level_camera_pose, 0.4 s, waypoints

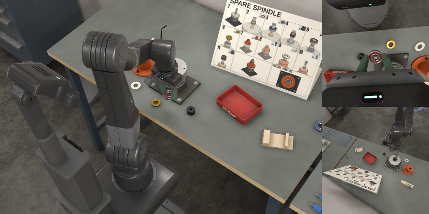R -76 1244 1050, 0 100 0, -77 0 64, 41. Base. Camera 1349, -7 78 62, 100 9 0
R481811513500600500423500564041 B500500500

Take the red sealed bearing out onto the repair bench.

R480830507500600500423500564002
